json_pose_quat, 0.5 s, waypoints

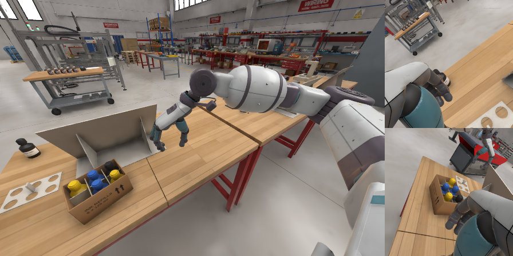R 571 -194 1036, 0 0 -100, 36 93 0, 54, tips 22 21 153, 30 95 154, 6 95 154. L 854 370 1035, 0 0 -100, -99 12 0, 54, tips 21 -21 153, 30 -95 154, 6 -96 154. Base. Head -34 34. Camera 222 -50 1367, 68 -46 -57, -56 -83 0
{"right": {"position": [0.571, -0.194, 1.036], "rotation": [0.002, 0.185, 0.983, 0.000], "gripper": 0.054, "thumb": [0.022, 0.021, 0.153], "index": [0.030, 0.095, 0.154], "middle": [0.006, 0.095, 0.154]}, "left": {"position": [0.854, 0.370, 1.035], "rotation": [0.002, 0.665, -0.747, 0.000], "gripper": 0.054, "thumb": [0.021, -0.021, 0.153], "index": [0.030, -0.095, 0.154], "middle": [0.006, -0.096, 0.154]}, "base": [0.000, 0.000, 0.000], "head": [-0.599, 0.602]}

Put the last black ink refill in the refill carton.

{"right": {"position": [0.571, -0.194, 1.035], "rotation": [0.002, 0.185, 0.983, -0.001]}, "left": {"position": [0.854, 0.370, 1.019], "rotation": [0.000, 0.665, -0.747, -0.001], "gripper": 0.055, "thumb": [0.021, -0.020, 0.153]}}
